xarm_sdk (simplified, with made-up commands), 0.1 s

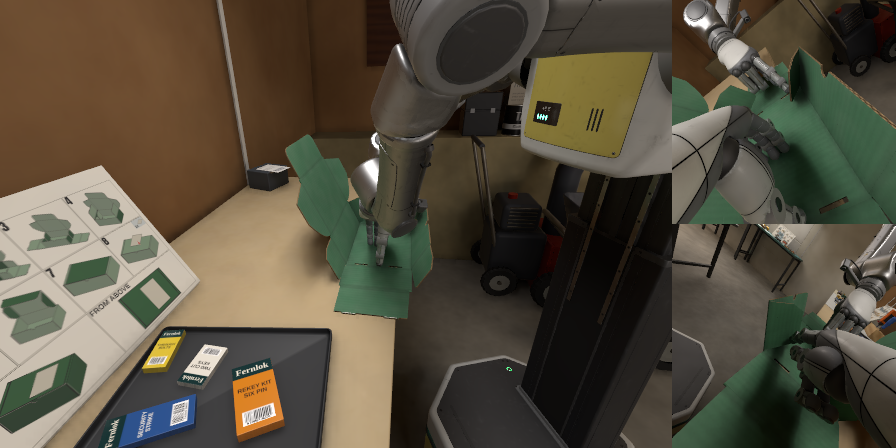R 338 -321 855, 3 15 -99, 17 97 16, 0, tips 31 105 101, 36 143 116, 6 37 82, -11 34 77. L 431 -122 868, 1 -1 -100, 28 96 -1, 68, tips 12 -9 134, 25 -92 135, 7 -93 136, -11 -93 132. Camera 636 527 1263, -14 -89 -43, -98 17 -4
right.set_servo_cartesian([338.2, -321.4, 855.3, 171.0, 0.0, 170.2])
right.set_gripper_position(0)
right.move_thumb(30.6, 105.0, 100.6)
right.move_index(35.7, 143.4, 115.8)
right.move_middle(5.6, 37.1, 82.3)
right.move_ring(-10.7, 33.8, 76.7)
left.set_servo_cartesian([431.0, -121.9, 868.5, -179.3, 0.5, 163.5])
left.set_gripper_position(555)
left.move_thumb(11.7, -8.6, 133.8)
left.move_index(24.8, -92.5, 135.0)
left.move_middle(6.5, -92.5, 135.7)
left.move_ring(-11.1, -93.5, 131.6)

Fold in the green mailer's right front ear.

right.set_servo_cartesian([337.7, -317.4, 855.3, 171.1, 0.0, 170.4])
right.move_thumb(30.8, 105.0, 100.7)
right.move_index(27.9, 147.2, 112.9)
right.move_middle(5.6, 37.2, 82.3)
right.move_ring(-10.8, 34.1, 77.4)
left.set_servo_cartesian([431.8, -120.4, 858.9, -180.1, 0.1, 163.5])
left.set_gripper_position(596)
left.move_thumb(11.8, -8.0, 134.0)
left.move_index(24.8, -92.3, 135.0)
left.move_middle(6.4, -100.6, 137.5)
left.move_ring(-11.1, -93.8, 131.6)
